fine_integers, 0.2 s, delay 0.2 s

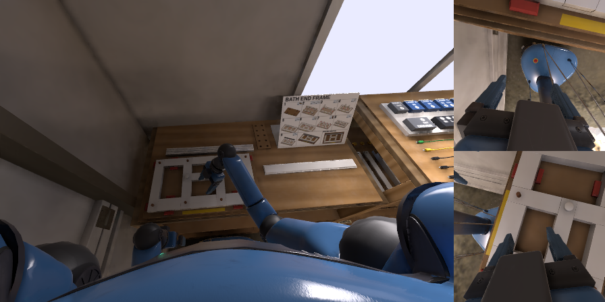R 404 74 896, -21 47 -86, 90 44 2, 70. L 174 220 864, 0 0 -100, 0 -100 0, 94. Base. Head -4 56. Camera 101 -5 1621, 56 -4 -83, -7 -100 0
40403,7394,89569,-13978,-22638,-4109,6957,17438,21957,86403,31397,42,26,9400,0,0,0,-730,9779

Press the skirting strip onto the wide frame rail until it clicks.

43020,-2193,89067,-15452,-22007,-4600,6957,17431,21980,86419,31401,41,24,9400,-10,11,2,-739,9779
